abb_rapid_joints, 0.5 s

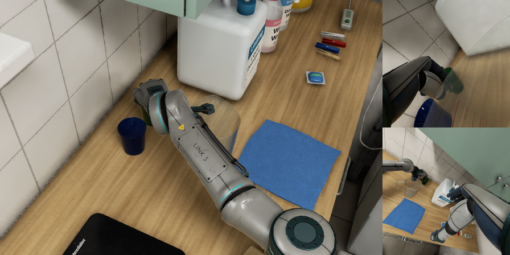R joints 170 34 50 86 -23 -95 60, 480 -137 431, 0 0 -100, 99 12 0, 93, tips 15 -10 122, 21 103 119, 4 105 123, -13 105 119, -28 101 98. L joints 88 10 91 27 -65 -41 -8, 824 76 68, 27 -15 -95, -85 44 -31, 1, tips 15 -40 121, 23 -58 122, 6 -54 123, -8 -30 74, -17 -31 66. Torso joints 781. Camera 285 568 812, 44 -50 -74, -73 -68 3
T_ROB_R: MoveAbsJ [169.6,33.9,50.5,86.3,-22.5,-95.3,60.3], vmax, fine, tool0;
T_ROB_R: g_MoveTo 93.1;
T_ROB_R: Set_thumb [14.8,-9.7,122.0];
T_ROB_R: Set_index [21.3,103.4,119.1];
T_ROB_R: Set_middle [3.9,104.9,122.9];
T_ROB_R: Set_ring [-12.6,105.4,119.5];
T_ROB_R: Set_little [-28.4,101.5,98.4];
T_ROB_L: MoveAbsJ [88.2,10.4,91.4,26.9,-64.8,-41.4,-8.4], vmax, fine, tool0;
T_ROB_L: g_MoveTo 1.1;
T_ROB_L: Set_thumb [15.2,-39.9,121.2];
T_ROB_L: Set_index [23.4,-57.5,121.7];
T_ROB_L: Set_middle [6.1,-54.5,122.5];
T_ROB_L: Set_ring [-8.3,-30.2,73.8];
T_ROB_L: Set_little [-17.1,-31.0,65.7];
Set_torso [780.6];

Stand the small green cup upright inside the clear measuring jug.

T_ROB_R: MoveAbsJ [169.7,33.9,50.5,86.4,-22.5,-95.3,60.4], vmax, fine, tool0;
T_ROB_L: MoveAbsJ [91.2,12.6,89.4,31.1,-65.1,-42.9,-4.0], vmax, fine, tool0;
T_ROB_L: g_MoveTo 0.0;
T_ROB_L: Set_thumb [15.9,-47.6,118.7];
T_ROB_L: Set_index [23.2,-53.1,121.0];
T_ROB_L: Set_middle [5.8,-50.9,120.9];
T_ROB_L: Set_ring [-8.1,-28.2,66.6];
T_ROB_L: Set_little [-16.5,-30.2,58.5];
